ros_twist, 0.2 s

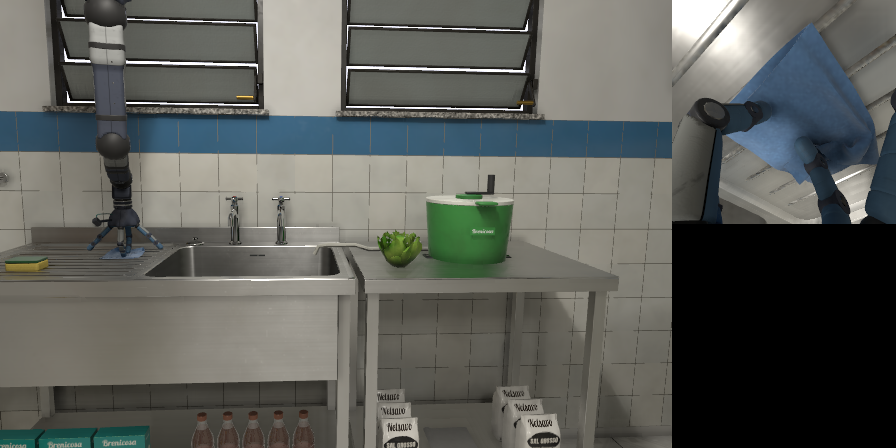R 279 81 912, 6 1 -100, 99 10 6, 36, tips 0 -26 146, 114 0 129, 0 26 147, -114 0 129. Base. Camera -1389 -532 1229, 99 -6 -13, -6 -100 1

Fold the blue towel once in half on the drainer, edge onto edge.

twist: {linear: {x: 0.021, y: 0.004, z: 0.005}, angular: {x: 0.00, y: 0.00, z: 0.00}}
gripper: {position: 0.047}
thumb: {thumb_x: 0.000, thumb_y: -0.022, thumb_z: -0.004}
index: {index_x: 0.000, index_y: 0.000, index_z: 0.000}
middle: {middle_x: 0.000, middle_y: 0.013, middle_z: 0.000}
ring: {ring_x: 0.000, ring_y: 0.000, ring_z: 0.000}
cmd_vel: {linear: {x: 0.000, y: 0.000}, angular: {z: 0.00}}
